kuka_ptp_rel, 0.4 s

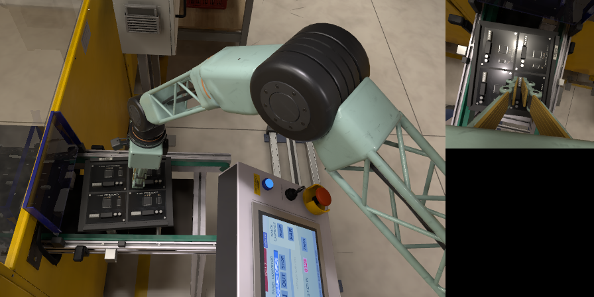R joints -48 62 79 15 33 121, 641 753 148, -2 19 -98, 100 7 -1, 11. Torso joints 255. Camera 88 595 1171, 55 -8 -83, -3 -100 8

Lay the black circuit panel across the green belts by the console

PTP_REL {A1 2.62, A2 -1.49, A3 2.40, A4 1.05, A5 3.00, A6 -22.46}
GRIP(0.0)
